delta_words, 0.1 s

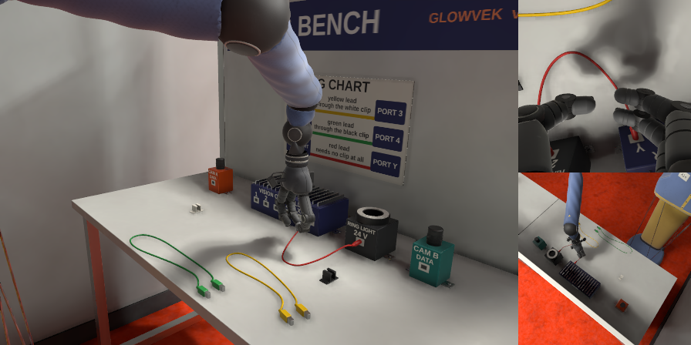R 102 454 1041, 1 100 1, -38 0 92, 23, tips 0 -23 158, 15 22 160, -15 23 160. Base. Camera 518, 0 28 96, 100 -1 0

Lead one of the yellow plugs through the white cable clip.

R left 3 down 1 near 53 cw 16 tipleft 1 close 1t500499500i500500500m500499499
